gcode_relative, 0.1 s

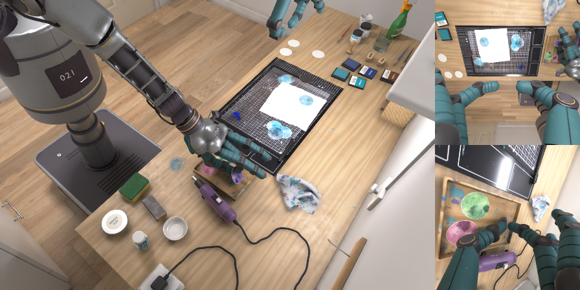R 821 147 54, 58 21 -79, 74 27 62, 1, tips 0 -17 231, 37 125 232, 0 13 234, -37 125 232. L 752 498 401, 0 0 -100, 0 -100 0, 40, tips 0 35 208, 37 -163 207, 0 -32 210, -37 -161 209. Camera 1124 -327 976, -36 46 -81, 78 63 0

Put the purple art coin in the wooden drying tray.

T1 G91 G1 X-5.5 Y-1.8 Z0.2 A0.0 B0.0 C0.0 S15.4
T1 M100 (thumb) 0.0 -3.1 0.5
T1 M100 (index) 0.0 11.1 -6.0
T1 M100 (middle) 0.0 4.5 0.5
T1 M100 (ring) 0.0 11.1 -6.0
T2 G91 G1 X0.0 Y0.0 Z0.0 A0.0 B0.0 C0.0 S39.7
